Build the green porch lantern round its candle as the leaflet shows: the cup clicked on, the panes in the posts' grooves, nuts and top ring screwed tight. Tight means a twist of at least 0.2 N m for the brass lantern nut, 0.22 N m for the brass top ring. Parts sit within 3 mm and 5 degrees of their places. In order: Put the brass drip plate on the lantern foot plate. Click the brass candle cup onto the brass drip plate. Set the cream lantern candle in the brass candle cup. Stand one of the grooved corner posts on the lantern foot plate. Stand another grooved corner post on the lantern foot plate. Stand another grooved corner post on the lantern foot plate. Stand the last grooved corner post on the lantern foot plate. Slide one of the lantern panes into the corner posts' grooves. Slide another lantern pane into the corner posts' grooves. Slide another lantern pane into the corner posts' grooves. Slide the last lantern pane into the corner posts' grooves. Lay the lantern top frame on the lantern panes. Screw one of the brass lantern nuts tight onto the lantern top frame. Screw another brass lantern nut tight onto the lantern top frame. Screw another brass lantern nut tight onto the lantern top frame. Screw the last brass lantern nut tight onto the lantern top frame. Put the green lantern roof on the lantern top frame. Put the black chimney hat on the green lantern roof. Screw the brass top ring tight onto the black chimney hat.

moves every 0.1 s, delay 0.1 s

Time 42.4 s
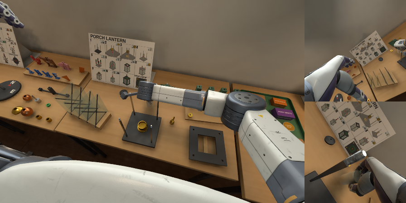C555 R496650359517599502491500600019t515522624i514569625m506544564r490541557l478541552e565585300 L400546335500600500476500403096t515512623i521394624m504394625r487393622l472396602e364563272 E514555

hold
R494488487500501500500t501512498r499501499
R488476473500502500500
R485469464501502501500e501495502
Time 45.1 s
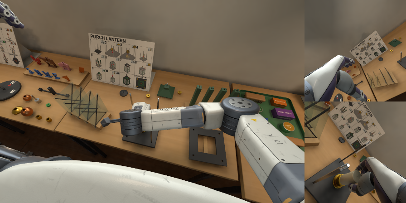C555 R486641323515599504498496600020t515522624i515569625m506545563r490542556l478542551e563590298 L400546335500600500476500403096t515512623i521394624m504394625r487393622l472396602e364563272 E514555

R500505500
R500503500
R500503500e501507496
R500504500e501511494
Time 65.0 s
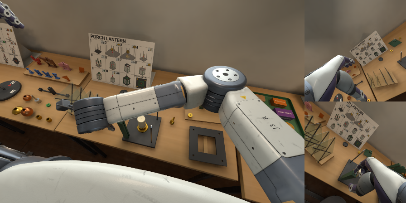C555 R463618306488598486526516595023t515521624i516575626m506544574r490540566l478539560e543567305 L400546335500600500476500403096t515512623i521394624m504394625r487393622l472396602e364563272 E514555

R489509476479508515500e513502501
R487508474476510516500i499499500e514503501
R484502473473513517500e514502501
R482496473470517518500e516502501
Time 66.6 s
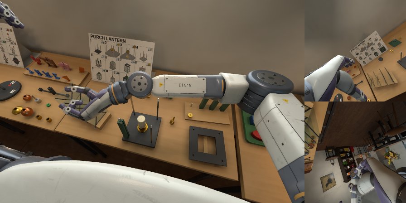C555 R437577311408481535460549422022t515521624i515572625m506544574r490540566l478539560e571569304 L400546335500600500476500403096t515512623i521394624m504394625r487393622l472396602e364563272 E514555

R536498581447541513500
R546510577448541513500
R557519574449543513500e522503492
R571520572453544513500
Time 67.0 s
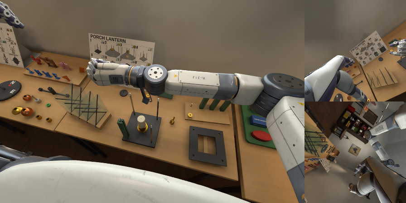C555 R455579345446514583416483448022t515521624i515572625m506544574r490540566l478539560e580570302 L400546335500600500476500403096t515512623i521394624m504394625r487393622l472396602e364563272 E514555

R588513568458545514500
R602502561464545515500
R609497549467544515500
R606497533470541515500
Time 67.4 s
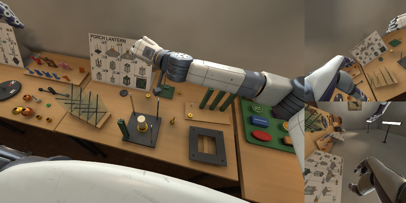C555 R493585372492558581414455523022t515521624i515572625m506544574r490540566l478539560e593568296 L400546335500600500476500403096t515512623i521394624m504394625r487393622l472396602e364563272 E514555

R601497519472539515500
R593497506473537514500e531485480
R583496495476533513500e528485480
R574495487478530512500e525487480
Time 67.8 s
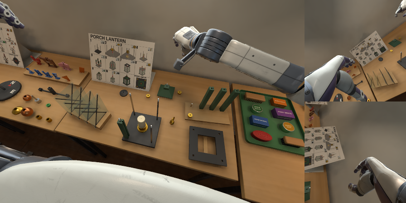C555 R534585377512586550451461578022t515521624i515572625m506544574r490540566l478539560e607563288 L400546335500600500476500403096t515512623i521394624m504394625r487393622l472396602e364563272 E514555

R564496482480527512500e523488480
R555495479482524511500
R546494478484520509500
R537493478486517508500
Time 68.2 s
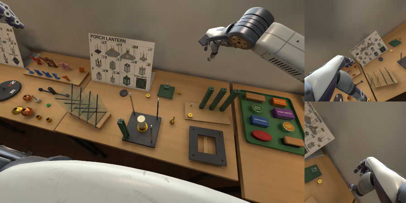C555 R559584368509597521489480597022t515521624i515572625m506544574r490540566l478539560e617558280 L400546335500600500476500403096t515512623i521394624m504394625r487393622l472396602e364563272 E514555

R530494480488514506500
R524495482490511505500
R518496485492508504500
R512497490495506503500
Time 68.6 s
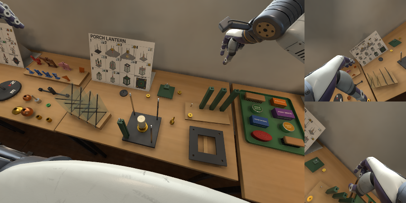C555 R571582359502600504509496600022t515521624i515572625m506544574r490540566l478539560e622556274 L400546335500600500476500403096t515512623i521394624m504394625r487393622l472396602e364563272 E514555

R506498494497504502500
R502499498
hold
hold
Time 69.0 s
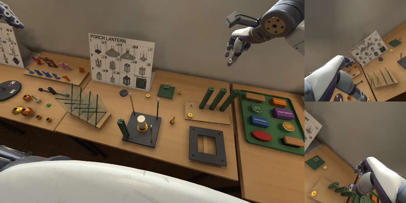C555 R573581357500600500513500599022t515521624i515572625m506544574r490540566l478539560e624555272 L400546335500600500476500403096t515512623i521394624m504394625r487393622l472396602e364563272 E514555

hold
R500518500i500501500
R501536500
R501549500e503518493
R501550500
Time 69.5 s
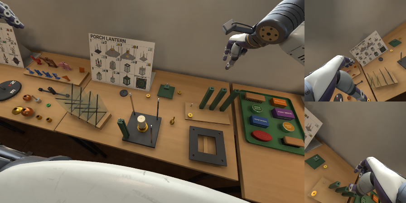C555 R573588357500600500513500599022t515521624i515573625m506544574r490540566l478539560e624559271 L400546335500600500476500403096t515512623i521394624m504394625r487393622l472396602e364563272 E514555

R500551500500500499500
R500550499
R500544500
R500535500
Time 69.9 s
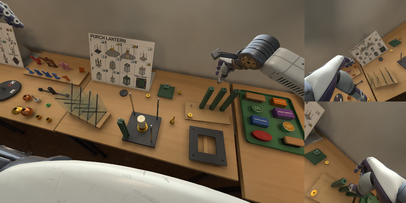C555 R573611357501600500513500599022t515521624i515574625m506544574r490540566l478539560e624569269 L400546335500600500476500403096t515512623i521394624m504394625r487393622l472396602e364563272 E514555

R500520500
hold
hold
hold
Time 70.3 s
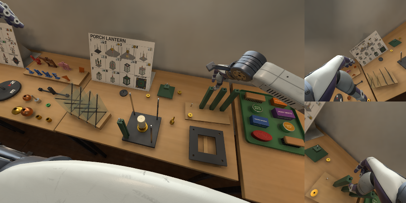C555 R573618357501600500513500599022t515521624i515574625m506544574r490540566l478539560e624571268 L400546335500600500476500403096t515512623i521394624m504394625r487393622l472396602e364563272 E514555

R500500500
R500504500
R500510500500501500500
R500515500
R500519500
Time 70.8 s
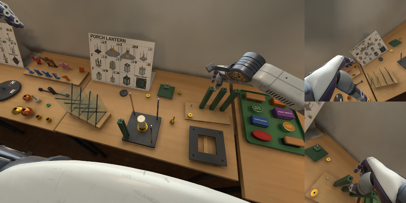C555 R573620357501600500514500599022t515521624i515574625m506544574r490540566l478539560e623572268 L400546335500600500476500403096t515512623i521394624m504394625r487393622l472396602e364563272 E514555

R500518499e499504499
R500513499
R500505500
hold
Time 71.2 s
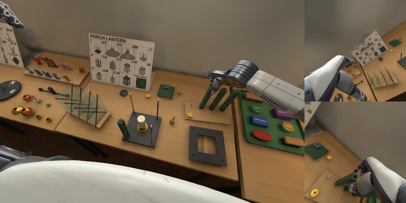C555 R573627357501600500514500599022t515521624i515574625m506544574r490540566l478539560e623574268 L400546335500600500476500403096t515512623i521394624m504394625r487393622l472396602e364563272 E514555

hold
Rt500505500i500495500
hold
Rt500505500i500495500
Rt500504500i500494500
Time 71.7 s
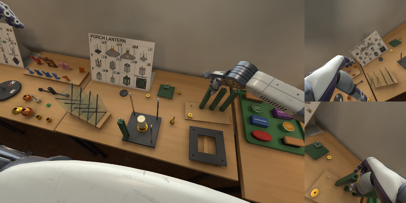C555 R573628357501600500514500599018t515524624i515570626m506544574r490540566l478539560e623574268 L400546335500600500476500403096t515512623i521394624m504394625r487393622l472396602e364563272 E514555

Rt500504500
Rt500504500i500494500
Rt500504500i500494500
Rt500504500i500494500
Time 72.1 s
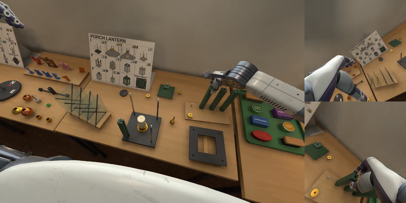C555 R573628357501600500514500599010t515529624i515565626m506544574r490540566l478539560e623574268 L400546335500600500476500403096t515512623i521394624m504394625r487393622l472396602e364563272 E514555

Rt500503499i500495499
Rt501510497i502490496m500500498r500500498l501501498
Rt502517495i503484494m500500497r500500497
Rt502517494l501500497
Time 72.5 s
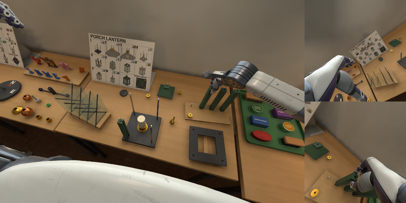C555 R573628357501600500514500599008t515530624i515561626m506544574r490540565l479539559e623574268 L400546335500600500476500403096t515512623i521394624m504394625r487393622l472396602e364563272 E514555

Rt501517495i502485495m500500497r500500497l501500497
R500500500m500500497r500500497
Rm500500497l500500498
R500495500m500500497r500500497l500500498
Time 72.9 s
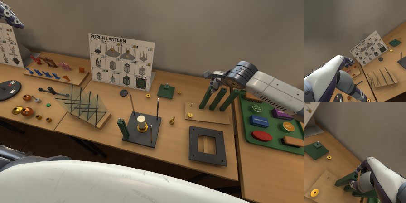C555 R573628357501600500514500599006t515531624i516560625m506544570r490540562l479540556e623574268 L400546335500600500476500403096t515512623i521394624m504394625r487393622l472396602e364563272 E514555

R500489500
R500477500t502517494m500500497r500501497l500501498
R500469500
R500476500m500500497r500501498l500501498
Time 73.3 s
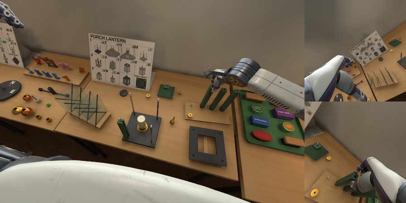C555 R573623356501600500514500599007t515531624i515561625m506544567r490540559l479540554e623573268 L400546335500600500476500403096t515512623i521394624m504394625r487393622l472396602e364563272 E514555

hold
Rm500501498r500501499
hold
Rt503517495r499501499l500501499
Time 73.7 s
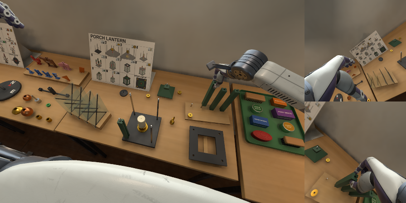C555 R573617357501600500514500599007t515530624i515561626m506544564r490541557l478541552e624571268 L400546335500600500476500403096t515512623i521394624m504394625r487393622l472396602e364563272 E514555

R493495494500496500500
R482485482500489500500
R473478473500483501500
R470476470500481501500e508488492
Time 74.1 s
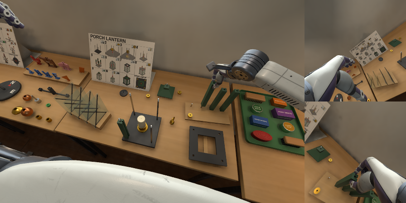C555 R570615353501600500507500600008t515530624i515561625m506545563r490542556l478542551e625570267 L400546335500600500476500403096t515512623i521394624m504394625r487393622l472396602e364563272 E514555

R470476470500481500500e506487495
R470476471500481500500e504489497
R468476473500480501500e502490500
R467477475500480501500
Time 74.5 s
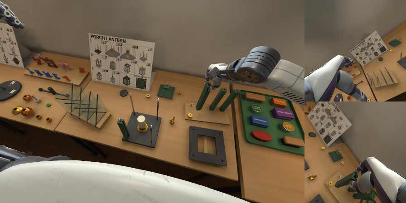C555 R557605341500600501480499598008t516530624i515561625m506545563r490542556l478542551e627565265 L400546335500600500476500403096t515512623i521394624m504394625r487393622l472396602e364563272 E514555

R464476476500480501500t501518494r500501500
R463476478500481501500
R462476480500481500500
R462477482499481500500
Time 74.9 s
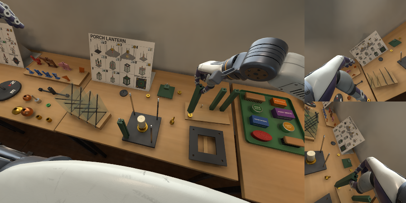C555 R543595331499600501453498588008t515530624i515561626m506545563r490543556l478542551e626562268 L400546335500600500476500403096t515512623i521394624m504394625r487393622l472396602e364563272 E514555

R461478483499481501500
R460478483500480501500
R460478483500480501500
R461478483500481501500
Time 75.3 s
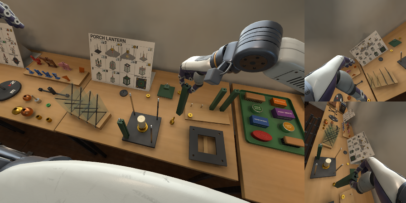C555 R527586324499600501431498572008t515530624i515561626m506545563r490543556l478542551e620558277 L400546335500600500476500403096t515512623i521394624m504394625r487393622l472396602e364563272 E514555

R461479481499481501500e477488524
R462480479500481501500e477487522
R464482475500481501500
R466483471500481501500
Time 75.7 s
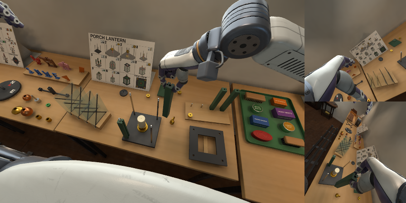C555 R511576316498600500414498551008t515530624i515561626m506545563r490543556l478542551e610553287 L400546335500600500476500403096t515512623i521394624m504394625r487393622l472396602e364562272 E514555

R473490472499484500500
R483500478499488500500
R491505487500493501500
R497504495
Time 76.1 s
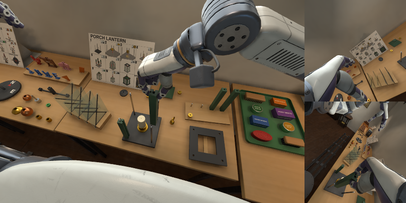C555 R499573305498600499404498529008t515530624i515561626m506545563r490543556l478542551e602551294 L400546335500600500476500403096t515512623i521394624m504394625r487393622l472396602e364563272 E514555

hold
hold
R500500500
hold
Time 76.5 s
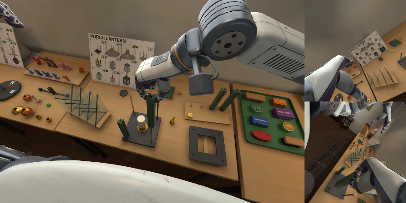C555 R498574304497600500404497527008t515530624i515561626m506545563r490543556l478542551e601552294 L400546335500600500476500403096t515512623i521394624m504394625r487393622l472396602e364563272 E514555

R499500501
R499501501
hold
hold
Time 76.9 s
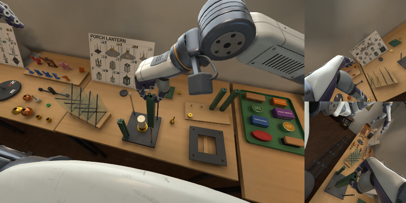C555 R498574304497600500404497527008t515530624i515561626m506545563r490543556l478542551e601552294 L400546335500600500476500403096t515512623i521394624m504394625r487393622l472396602e364563272 E514555

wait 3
R499501501
R499502501
R500503500
R500504500
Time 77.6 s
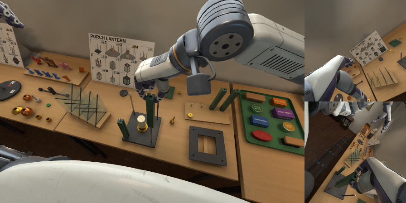C555 R498575304497600500404497527008t515530624i515561626m506545563r490543556l478542551e601553294 L400546335500600500476500403096t515512623i521394624m504394625r487393622l472396602e364563272 E514555

R500504500
R500504500
R500504500
R500505500
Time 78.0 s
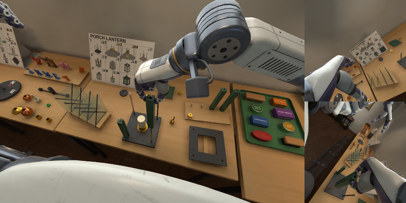C555 R498576304497600500404497527008t515530624i515561626m506545563r490543556l478542551e601554294 L400546335500600500476500403096t515512623i521394624m504394625r487393622l472396602e364563272 E514555

R500505500
R500505500
R500506500
R500506500
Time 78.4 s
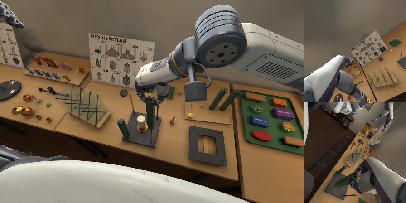C555 R498578304497600500404497527008t515530624i515561626m506545563r490543556l478542551e601555294 L400546335500600500476500403096t515512623i521394624m504394625r487393622l472396602e364563272 E514555

R500506500
R500506500
R500506500
R500505500
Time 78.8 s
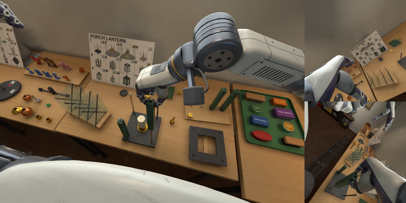C555 R498581304497600500404497527008t515530624i515561626m506545563r490543556l478542551e602557293 L400546335500600500476500403096t515512623i521394624m504394625r487393622l472396602e364563272 E514555

R500503500
hold
hold
R500509499
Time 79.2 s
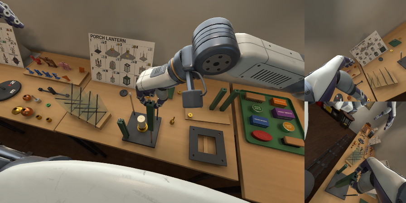C555 R498582304497600500404497527008t515530624i515561626m506545563r490543556l478542551e602557293 L400546335500600500476500403096t515512623i521394624m504394625r487393622l472396602e364563272 E514555

R501520499
R501532500
R501539500
R500542499
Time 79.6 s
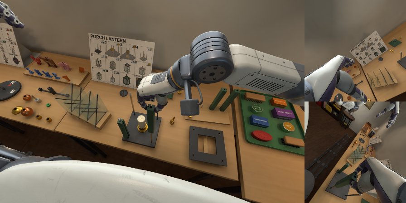C555 R498589304497600500404497527008t515530624i515561626m506545563r490543556l478542551e603562292 L400546335500600500476500403096t515512623i521394624m504394625r487393622l472396602e364563272 E514555

R500542499
R500542500
R500542500e502520491
R500542500
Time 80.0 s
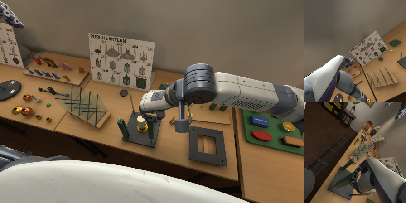C555 R498607304497600499404497527007t515531624i515561625m506545563r490543556l478542551e604573288 L400546335500600500476500403096t515512623i521394624m504394625r487393622l472396602e364563272 E514555

R500540500
R501531500
R501520500
R500511500
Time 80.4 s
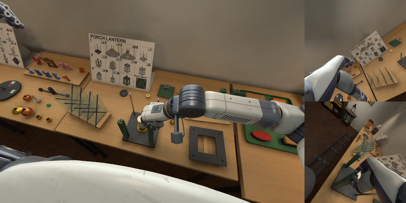C555 R498624304497600499404497527008t515530624i515562626m506545563r490543556l478542551e604582284 L400547335500600500476500403096t515512623i521394624m504394625r487393622l472396602e364563272 E514555

R500506500
hold
hold
R500500500
